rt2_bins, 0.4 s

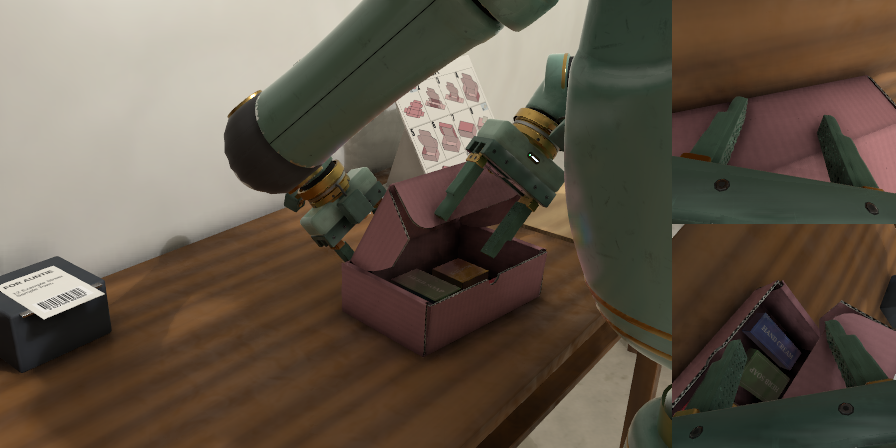R 283 110 138, 0 67 -74, 25 72 65, 70. L 429 132 44, -33 -52 -79, 17 -85 50, 63. Base. Camera -317 619 463, 81 -44 -38, -48 -88 0

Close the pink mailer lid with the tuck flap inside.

0 127 128 124 128 128 128 93 128 128 128 128 128 128 109 128 128 128
